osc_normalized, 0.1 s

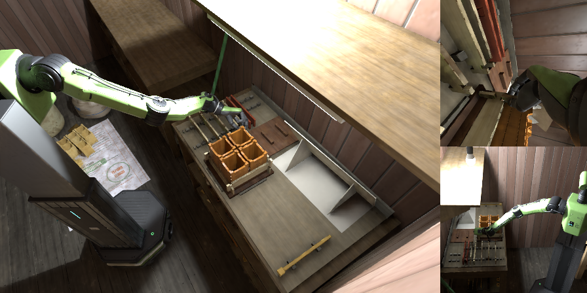R 194 -780 120, -63 -43 -65, 54 -84 4, 3, tips 15 38 124, 24 56 125, 6 57 125, -10 38 59. Base. Camera -609 -766 1054, 60 7 -80, 2 -100 -8

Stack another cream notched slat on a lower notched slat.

[0.001, 0.000, -0.008, 0.008, 0.003, 0.002, 1.00, 0.000, 0.000, 0.000, 0.000, 0.000, 0.000, 0.000, 0.000, 0.000, 0.000, 0.000, 0.000, 0.000, 0.000, 0.000]
